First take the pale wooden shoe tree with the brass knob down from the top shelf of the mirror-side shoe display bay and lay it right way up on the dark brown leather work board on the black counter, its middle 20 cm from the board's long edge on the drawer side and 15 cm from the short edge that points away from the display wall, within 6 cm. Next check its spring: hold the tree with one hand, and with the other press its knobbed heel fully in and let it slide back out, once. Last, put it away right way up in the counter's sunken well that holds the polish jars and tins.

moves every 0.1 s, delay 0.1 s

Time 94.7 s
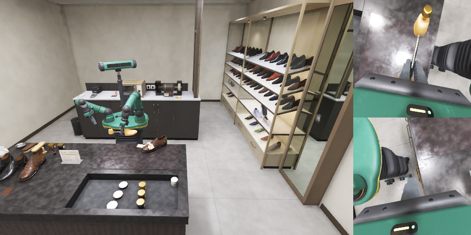C526 R279721672534594499497500400000e217683736 L362723626470595501503500600013e391648703

L501498501500500499500
hold
hold
hold
B500503500
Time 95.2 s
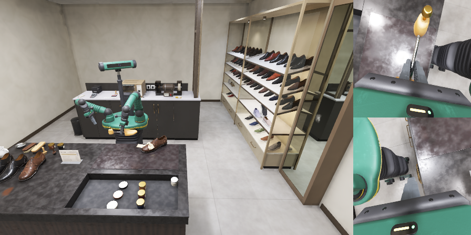C526 R279721672534594499497500400000e217683736 L362723626470595501503500600013e391648703

B500508500
B500514500
B499520500
B499526501
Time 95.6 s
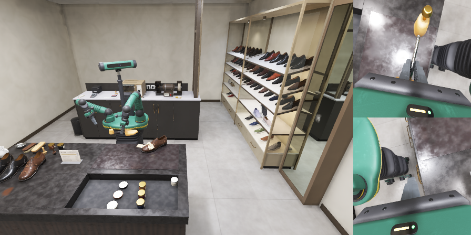C526 R281721672535594499497500400000e220683736 L364723626471596501503500600013e394648703

B499532501
B499537500
B499541501
B499545501
